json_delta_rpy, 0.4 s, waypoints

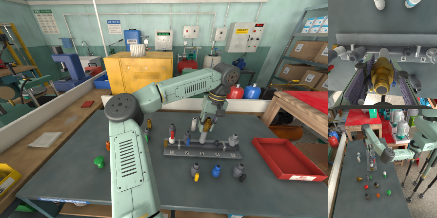R 668 -186 150, 0 8 -100, -4 -100 -8, 33. Base. Camera 245 2 516, 84 1 -54, 2 -100 0

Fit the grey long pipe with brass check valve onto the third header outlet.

{"arm": {"position": {"x": -0.4, "y": 0.6, "z": -8.1}, "rotation": {"roll": -0.1, "pitch": 0.0, "yaw": 0.0}, "grip": 0.17}, "base": {"forward": -0.4, "left": 0.4, "turn_left": 0.0}}
